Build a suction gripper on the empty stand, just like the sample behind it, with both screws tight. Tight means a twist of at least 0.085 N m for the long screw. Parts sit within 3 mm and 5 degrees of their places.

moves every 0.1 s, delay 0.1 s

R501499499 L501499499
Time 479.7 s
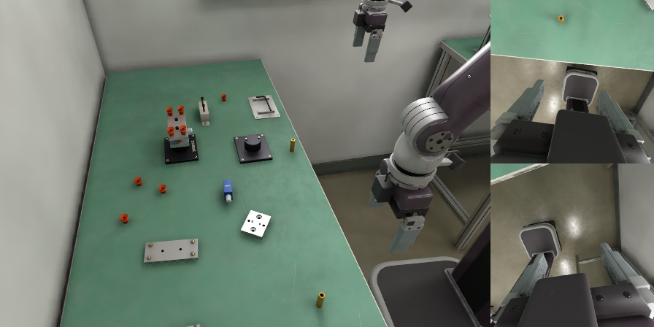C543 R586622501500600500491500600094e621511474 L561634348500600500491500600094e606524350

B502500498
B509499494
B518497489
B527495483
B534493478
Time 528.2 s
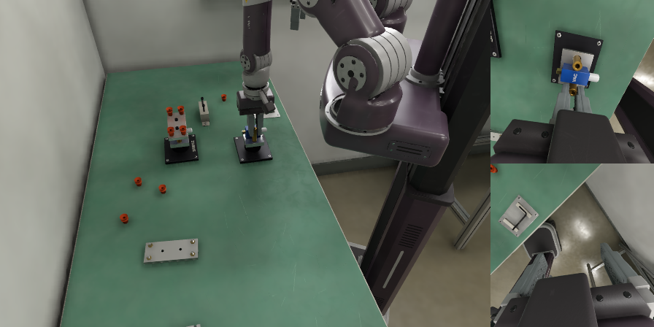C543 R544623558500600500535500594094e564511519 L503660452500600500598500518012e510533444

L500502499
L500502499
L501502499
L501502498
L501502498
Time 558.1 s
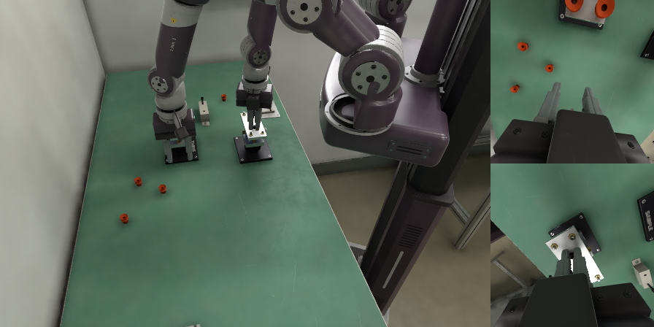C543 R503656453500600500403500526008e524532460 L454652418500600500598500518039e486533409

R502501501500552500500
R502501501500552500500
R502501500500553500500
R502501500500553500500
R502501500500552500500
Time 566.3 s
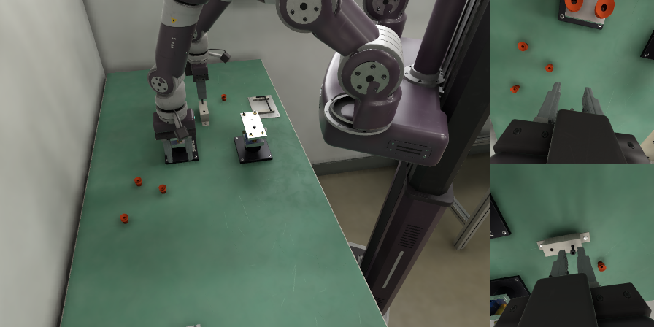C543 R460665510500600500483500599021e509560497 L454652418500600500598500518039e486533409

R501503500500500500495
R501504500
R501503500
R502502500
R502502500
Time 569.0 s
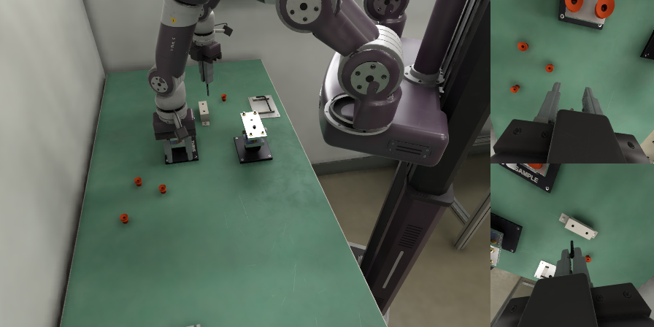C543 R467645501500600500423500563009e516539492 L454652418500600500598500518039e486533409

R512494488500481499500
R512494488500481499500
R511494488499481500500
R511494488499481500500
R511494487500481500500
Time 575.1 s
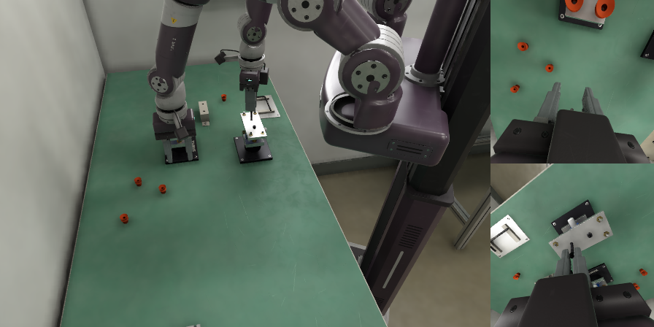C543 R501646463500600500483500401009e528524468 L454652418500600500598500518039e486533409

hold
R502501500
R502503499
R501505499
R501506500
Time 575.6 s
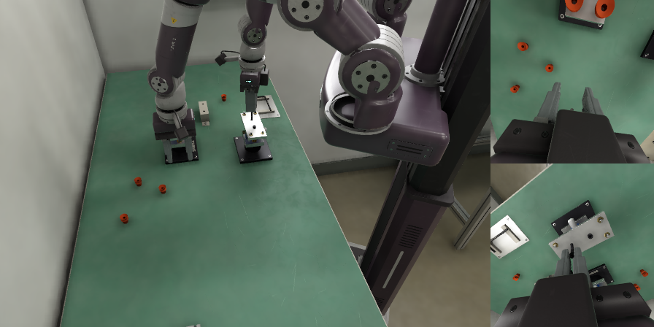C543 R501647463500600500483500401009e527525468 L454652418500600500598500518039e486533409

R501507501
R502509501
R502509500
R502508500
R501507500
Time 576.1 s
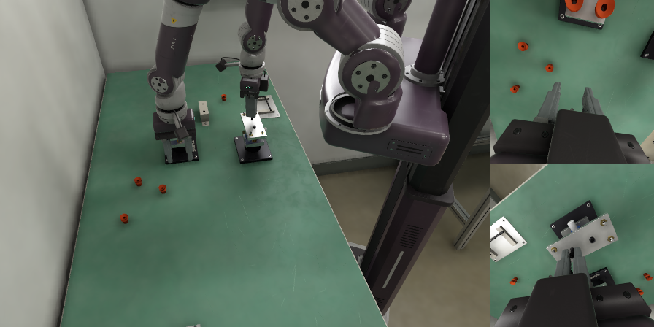C543 R501652463500600500483500401009e525528468 L454652418500600500598500518039e486533409

R501506500
R501505500
R501503501
R501501501
R501500500
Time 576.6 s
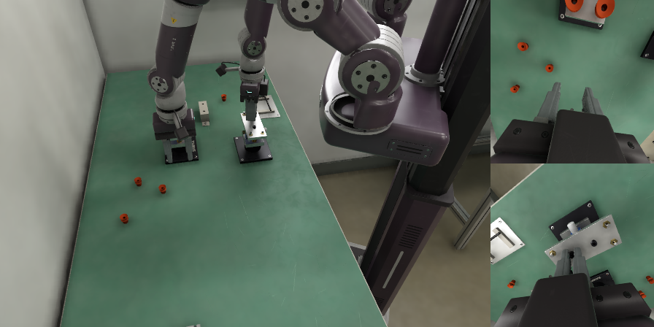C543 R501655464500600500483500401009e523531467 L454652418500600500598500518039e486533409

hold
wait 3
R501500501
R501501501
R501502500
hold
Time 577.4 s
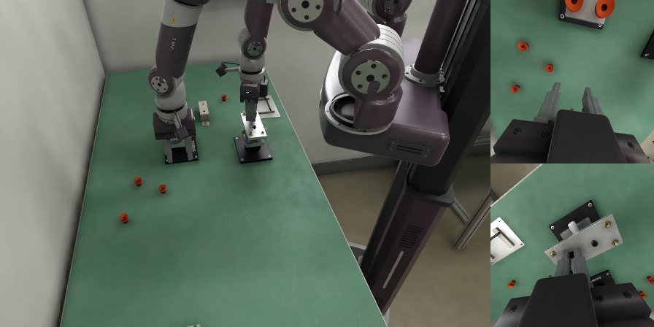C543 R501655464500600500483500401009e523532467 L454652418500600500598500518039e486533409

R501501500
hold
hold
R501501499500511500504
R501500500500523500500
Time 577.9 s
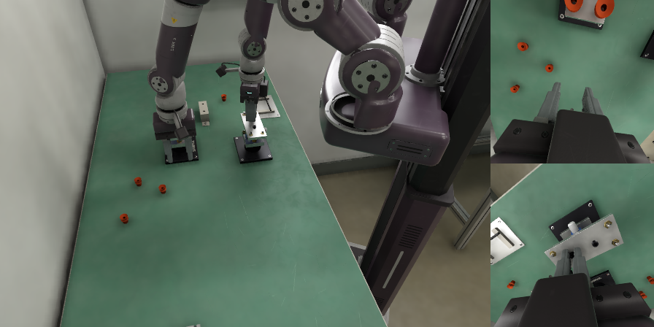C543 R501655464500600500483500401009e523532468 L454652418500600500598500518039e486533409

R501500500500532500500
R501500500500539500500
R501500500500546500500
R501500500500551500500
R501500500500552500500
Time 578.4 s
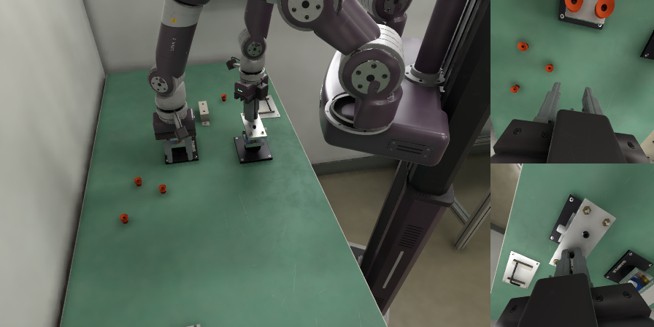C543 R501655464500600500429500430009e523532468 L454652418500600500598500518039e486533409

R501501499500553500500
R501500499500553500500
R501500499500553500500
R501500499500553500500
R500500499500553500500
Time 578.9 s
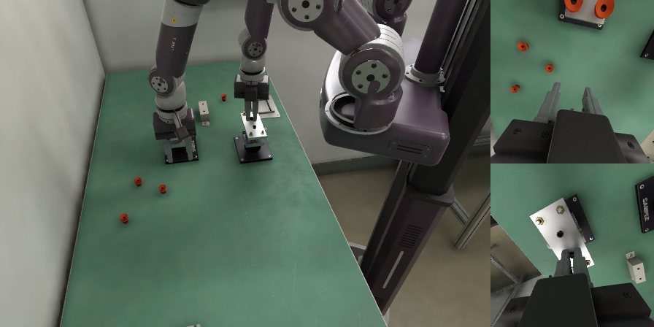C543 R501655464500600500402500519009e523532467 L454652418500600500598500518039e486533409

R500500499500553500500
R501500499499553500500
R501500499499553500500
R501500499500553500500
R500500499500553500500
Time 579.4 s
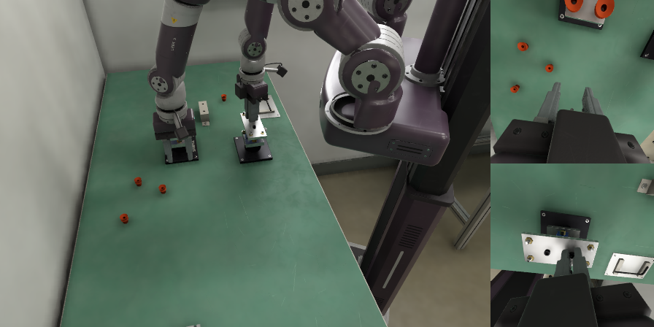C543 R501656464500600500461500592009e523532468 L454652418500600500598500518039e486533409

R500500499500552501500
R500500499500552501500
R501500499500552500500
R501500499500553500500
R501500499500552500500
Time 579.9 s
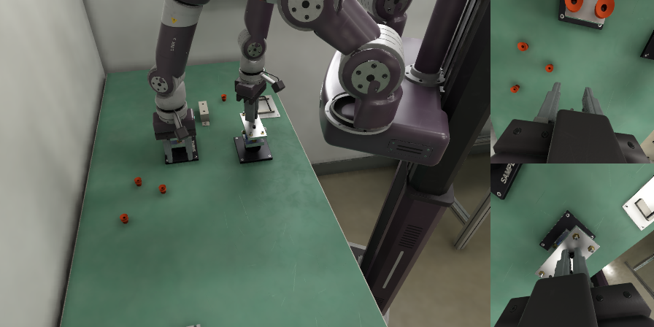C543 R501656464500600500554500584009e523532467 L454652418500600500598500518039e486533409

R501500499500552501500
R501500499500552501500
R501500500499553500500
R501500500499553500500
R501500500500552500500
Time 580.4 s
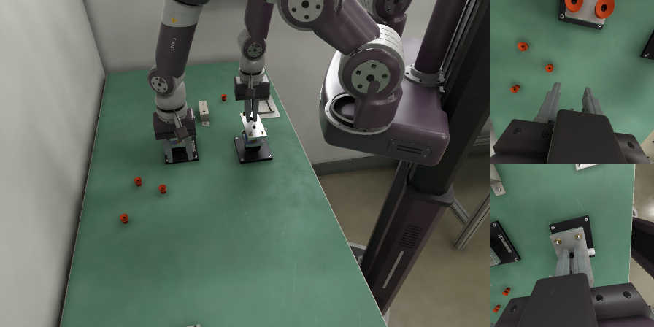C543 R501656463500600500600500502009e523532467 L454652418500600500598500518039e486533409

R501500500500550500500
R501500500500545500500
R501500500500538500500
R501500500500530500500
R501500500500521500500
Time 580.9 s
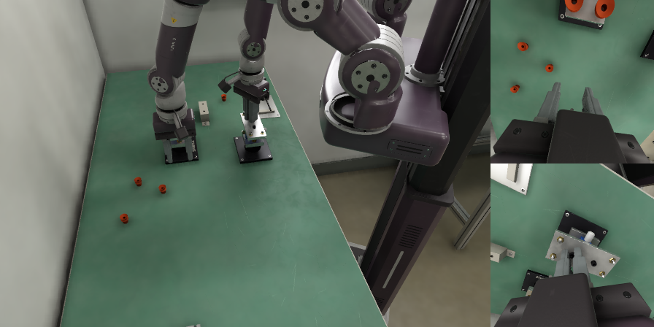C543 R501656464500600500567500426009e523532467 L454652418500600500598500518039e486533409

R502500500500512500500
hold
hold
R501500500500499500515
R501500500500499500508
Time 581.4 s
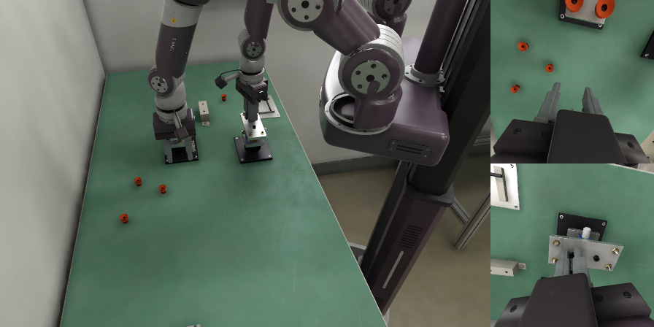C543 R501656464500600500550500413009e523532468 L454652418500600500598500518039e486533409

hold
R501499500
R501499500500498500500
R501499500500489500500
R501499500500479501500
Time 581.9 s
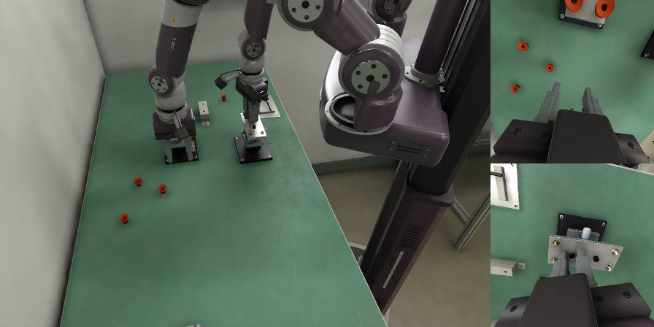C543 R501656463500600500551500414017e523532467 L454652418500600500598500518039e486533409

R501499500500469501500
R501499501500461500500
R501499501500454500500e496500500 Le501501500
R501500501500450500500
R501500500500448500500
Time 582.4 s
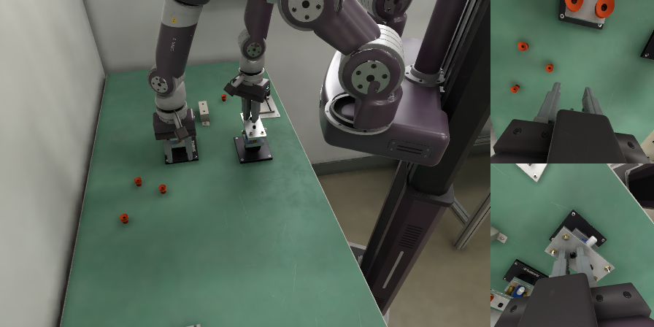C543 R501656464500600500591500459017e523532467 L454652418500600500598500518039e486533408

R502499500500447500500
R502498500500447500500
R502499500500447500500
R501499500500448500500
R501499500500448500500
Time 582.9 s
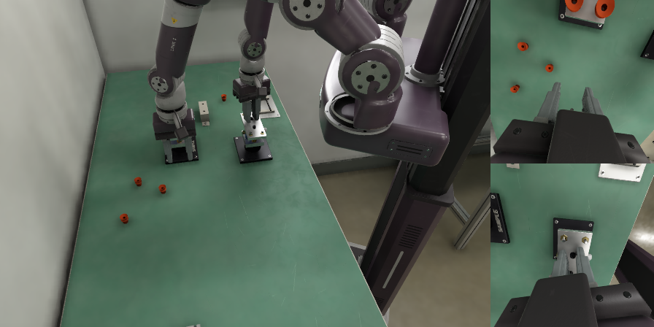C543 R501656463500600500585500553017e523532467 L454652418500600500598500518039e486533408

R501499501500448500500
R501500501500448500500
R501500500500447500500
R502499500500447500500
R501499501500448500500
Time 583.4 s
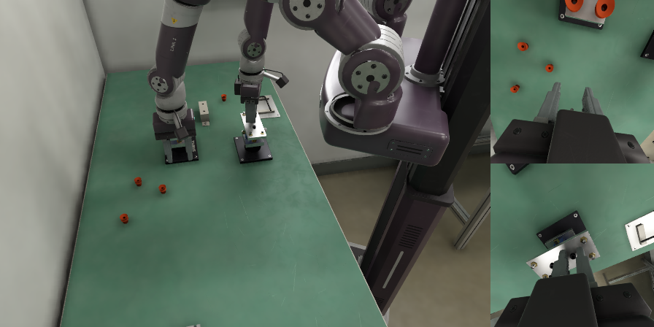C543 R501656463500600500504500600017e523532467 L454652418500600500598500518039e486533408

R501499501500447500500
R501500500500447500500
R501500500500447500500
R501500500500448500500
R501499500500448500500
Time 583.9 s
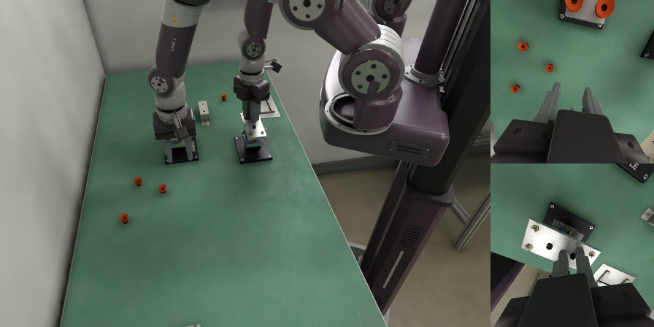C543 R501656463501600500420501560017e523532467 L454652418500600500598500518039e486533408

R501499500500447501500
R501499501500447501500
R501499501500448500500
R501499500500448500500
R501499500500448500500
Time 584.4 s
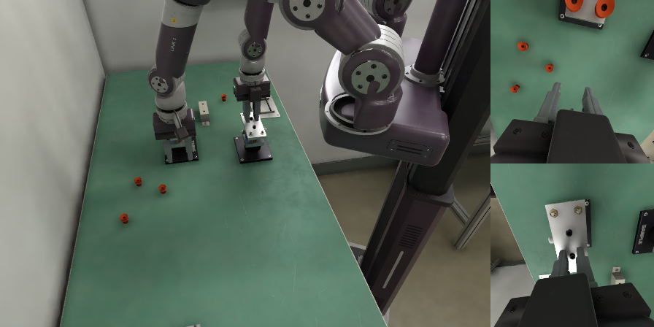C543 R501656464500600500406500467017e523532467 L454652418500600500598500518039e486533408

R502499501500449500500
R501499501500455500500
R501499500500462501500
R501499500500470501500
R502499500500479500500
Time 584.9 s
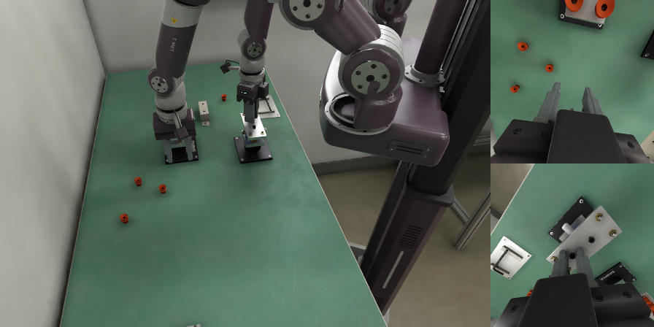C543 R501656464500600500464500407017e523532467 L454652418500600500598500518039e486533408

R501499500500489500500
R501499500
hold
hold
hold
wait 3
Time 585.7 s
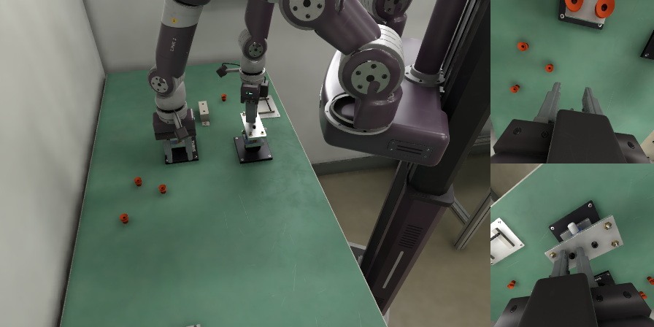C543 R501656464500600500483500402017e523532467 L454652418500600500598500518039e486533408

hold
R501499501500500500494
hold
R501499500500500500496
hold
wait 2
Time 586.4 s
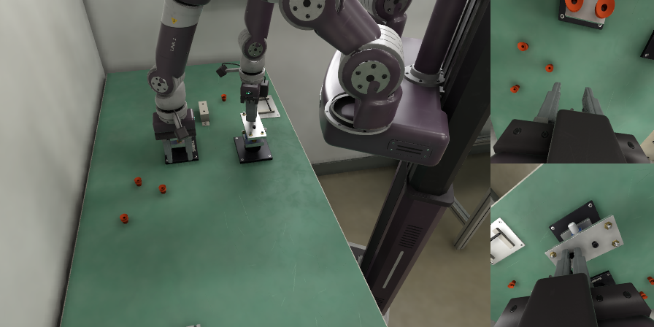C543 R501655464500600501483501402009e523532467 L454652418500600500598500518039e486533408

R501499500499500500497
hold
hold
hold
R501499500500510500500
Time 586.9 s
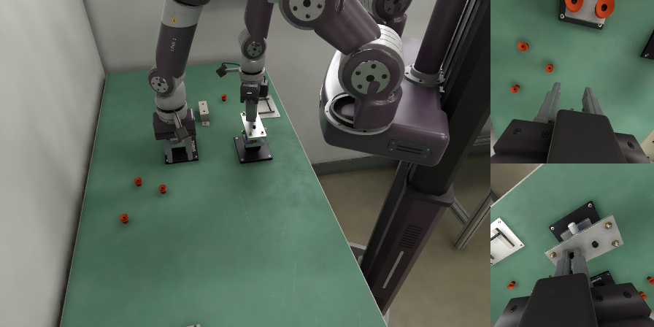C543 R501655464500600500483500401009e523532468 L454652418500600500598500518039e486533408

R501499500500522500500
R501499500500533500500
R501499500500540500500
R500499500500546500500
R500500499500550500500
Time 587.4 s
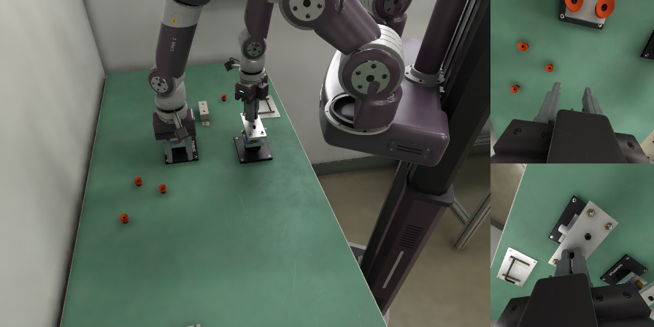C543 R501655464500600500435500424008e523532467 L454652418500600500598500518039e486533408

R501500499500552500500
R501500499500552500500
R501500499500552500500
R501500499500553500500
R501500500500552500500
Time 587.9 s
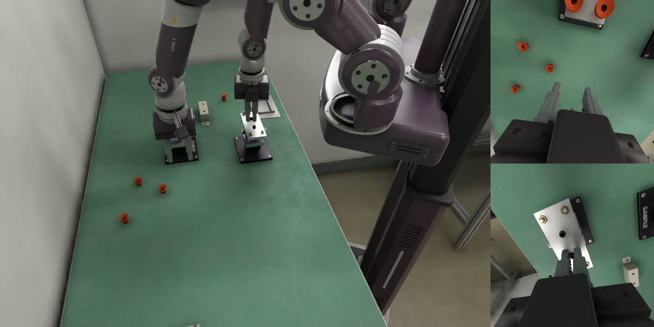C543 R501655464500600500400500510008e523532467 L454652418500600500598500518039e486533408

R501500500500553500500
R501500500500553500500
R501500500500552500500
R501500500500552500500
R501500500500553500500
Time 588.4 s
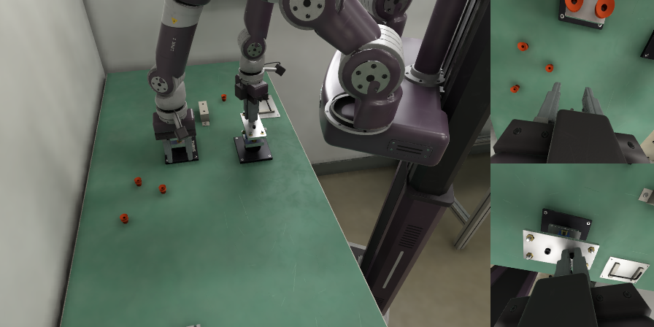C543 R501656464500600500452500588008e523532467 L454652418500600500598500518039e486533408

R500500500500553500500
R500500500500553500500
R500500500500552501500
R500500500500552501500
R501500500500552501500
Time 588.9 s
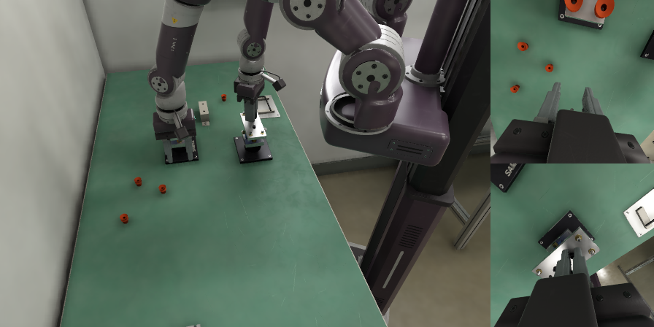C543 R501656464500600500546499589008e523532467 L454652418500600500598500518039e486533408

R501500500499553501500
R501500500499553500500
R501500500500552500500
R501500500500552500500
R501500500500552501500
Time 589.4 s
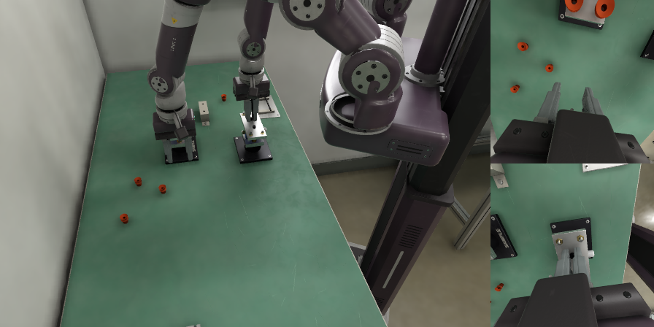C543 R501656464500600500599500512008e523532468 L454652418500600500598500518039e486533408

R502500500500552500500
R502500500500550500500
R501500500500545500500
R501500500500538500500
R501500500500530500500
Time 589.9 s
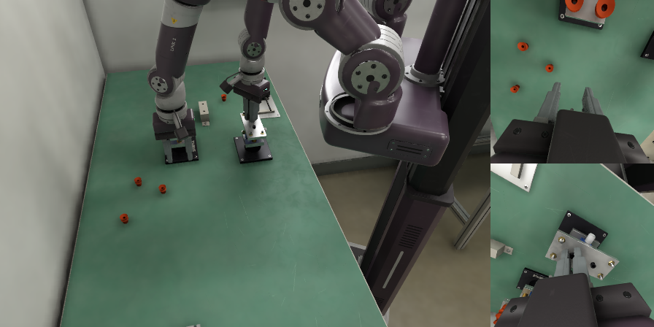C543 R501656464500600500571500430008e523532468 L454652418500600500598500518039e486533408

R501500500500521500500
R501500500500511500500
R501500500500504500500
hold
hold
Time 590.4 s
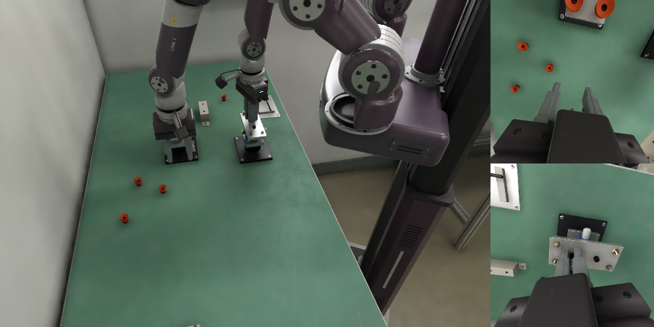C543 R501656464500600500550500413008e523532468 L454652418500600500598500518039e486533408

R501500500500499500508
hold
hold
hold
R502499500500499501500
R502499500500490501500
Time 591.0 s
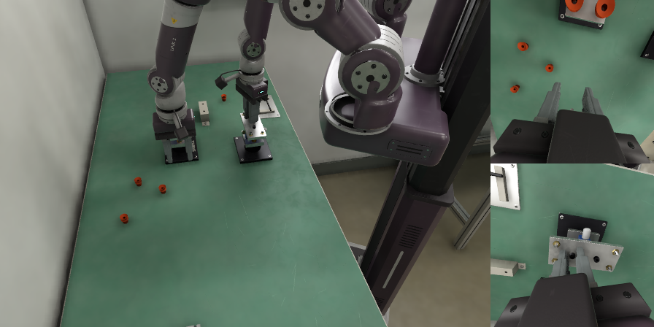C543 R501656464500600500551500414016e523532468 L454652418500600500598500518039e486533408

R501499500500478500500
R501499500500468500500
R501499500500461500500
R501499500500454500500
R500499500500449500500e496499500 Le501501500
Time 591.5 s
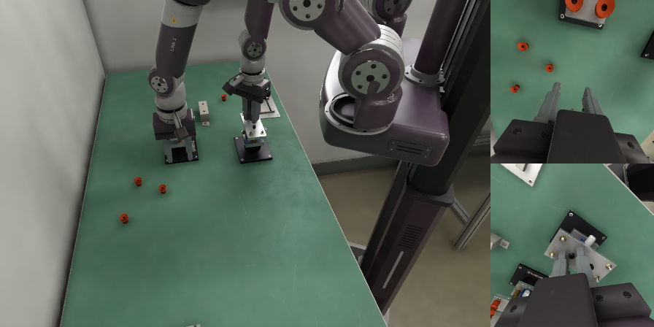C543 R501656464500600500587500451016e523532467 L454652418500600500598500518039e486533408

R501499501500448500500
R501500501500448500500
R501500500500448500500
R502499500500447500500
R502499500500447500500
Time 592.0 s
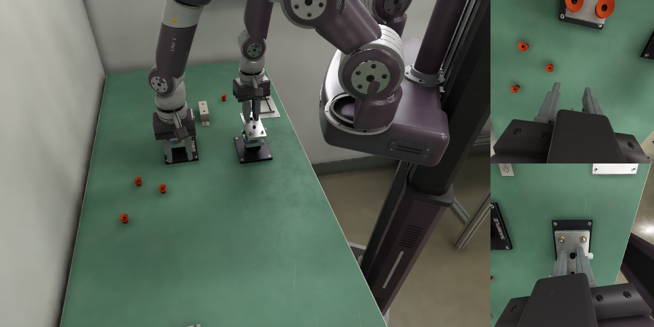C543 R501656464500600500590500544016e522532467 L454652418500600500598500518039e487533408

R501499501500447500500
R501499501500448500500
R501499501500448500500
R501500500500447500500
R501500500500448500500
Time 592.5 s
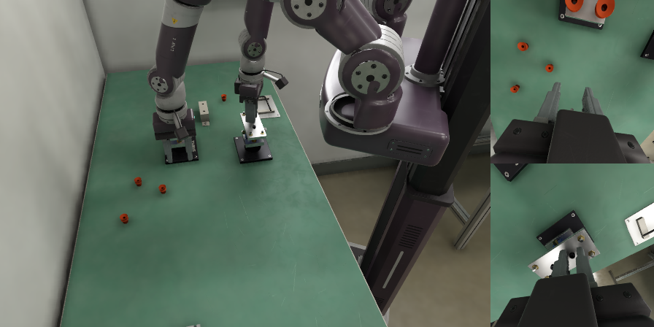C543 R501656464500600500514500599016e522532467 L454652418500600500598500518039e487533408

R502499500500448500500
R502499500500447500500
R501499500500447500500
R501499500500447500500
R501499500500448500500
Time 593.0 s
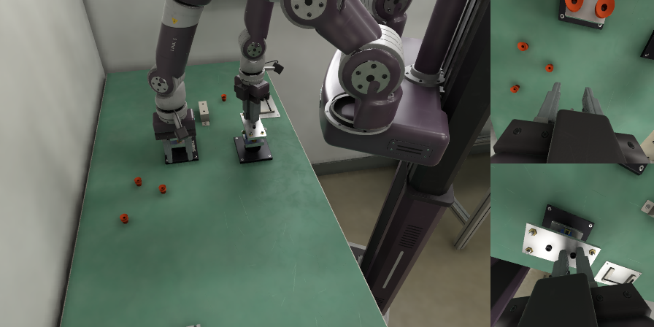C543 R501656464500600500426500567016e522532467 L454652418500600500598500518039e487533408

R501500501500447500500
R501500501500447500500
R501500500500448501500
R501499500500448501500
R501499500500448500500
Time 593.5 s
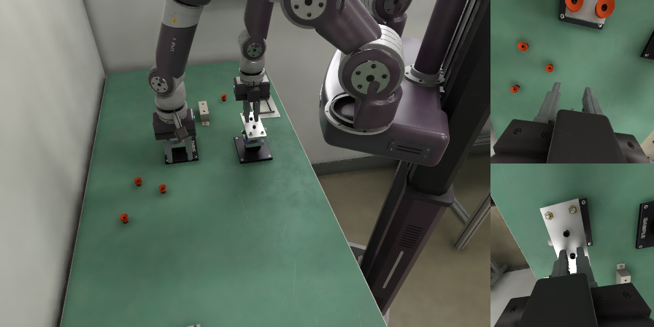C543 R501656464500600500403500476016e523532467 L454652418500600500598500518039e487533408

R501499500500448500500
R501500500500450500500
R501499500500456500500
R501499500500462501500
R501499500500470501500
